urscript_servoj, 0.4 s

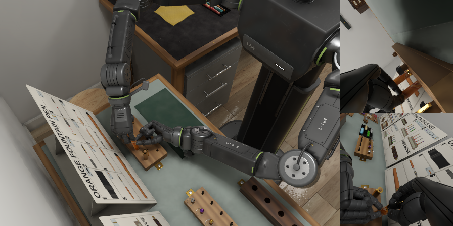R joints 94 39 -109 86 106 -40 -11, 573 -110 110, -10 2 -100, 60 80 -4, 6, tips 13 30 104, 20 49 105, 5 49 104, -8 33 52, -18 33 47. L joints 58 22 -96 91 -52 -25 30, 555 -103 69, 96 -25 -14, 26 97 0, 0, tips 13 -32 104, 14 -46 105, 5 -37 55, -8 -35 49, -18 -35 44. Torso joints 741. Base. Camera 791 344 917, -37 -45 -81, -78 63 0
servoj([1.6383, 0.6743, -1.9029, 1.5050, 1.8524, -0.7014, -0.1976]) # right
rq_move(235) # right
set_thumb([0.013, 0.030, 0.104]) # right
set_index([0.020, 0.049, 0.105]) # right
set_middle([0.005, 0.049, 0.104]) # right
set_ring([-0.008, 0.033, 0.052]) # right
set_little([-0.018, 0.033, 0.047]) # right
servoj([1.0132, 0.3765, -1.6785, 1.5852, -0.9067, -0.4345, 0.5295]) # left
rq_move(255) # left
set_thumb([0.013, -0.032, 0.104]) # left
set_index([0.014, -0.046, 0.105]) # left
set_middle([0.005, -0.037, 0.055]) # left
set_ring([-0.008, -0.035, 0.049]) # left
set_little([-0.018, -0.035, 0.044]) # left
set_torso([0.741])
set_base([0.000, 0.000, 0.0000])

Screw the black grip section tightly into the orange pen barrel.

servoj([1.7627, 0.5695, -2.0429, 1.7110, 1.1208, -0.9658, 1.3902]) # right
rq_move(255) # right
set_thumb([0.014, 0.043, 0.099]) # right
set_index([0.018, 0.041, 0.102]) # right
set_middle([0.005, 0.044, 0.102]) # right
set_ring([-0.008, 0.034, 0.049]) # right
set_little([-0.017, 0.033, 0.044]) # right
servoj([1.0135, 0.3700, -1.6751, 1.5642, -0.9219, -0.4265, 0.5483]) # left
set_thumb([0.013, -0.037, 0.103]) # left
set_index([0.015, -0.039, 0.103]) # left
set_middle([0.005, -0.037, 0.056]) # left
set_little([-0.018, -0.034, 0.045]) # left
